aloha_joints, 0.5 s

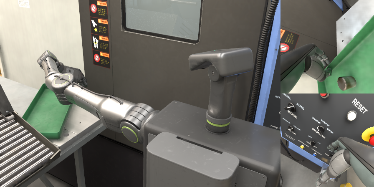R joints 49 126 135 121 -75 51, 337 -365 1290, 0 0 -100, 100 0 0, 114, tips 18 -13 147, 25 124 148, 5 125 149, -15 125 145, -33 123 122. L joints 18 85 29 116 -89 -118, 440 921 983, 34 23 -91, -56 83 0, 17, tips 19 -41 146, 25 -74 148, 5 -77 148, -15 -78 145, -33 -80 130. Torso joints 671. Camera -669 -224 1754, 75 49 -45, 55 -84 0
[0.318, 1.487, 0.501, 2.020, -1.557, -2.067, 0.14, 0.019, -0.041, 0.146, 0.025, -0.074, 0.148, 0.005, -0.077, 0.148, -0.015, -0.078, 0.145, -0.033, -0.080, 0.130, 0.847, 2.206, 2.358, 2.118, -1.310, 0.889, 1.00, 0.018, -0.013, 0.147, 0.025, 0.124, 0.148, 0.005, 0.125, 0.149, -0.015, 0.125, 0.145, -0.033, 0.123, 0.122, 0.671]

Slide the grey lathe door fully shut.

[0.316, 1.481, 0.502, 2.018, -1.551, -2.070, 0.20, 0.017, -0.033, 0.148, 0.025, -0.077, 0.149, 0.005, -0.077, 0.149, -0.015, -0.077, 0.145, -0.032, -0.080, 0.130, 0.849, 2.202, 2.358, 2.116, -1.314, 0.890, 1.00, 0.018, -0.013, 0.147, 0.025, 0.124, 0.148, 0.005, 0.125, 0.149, -0.015, 0.125, 0.145, -0.033, 0.123, 0.122, 0.671]
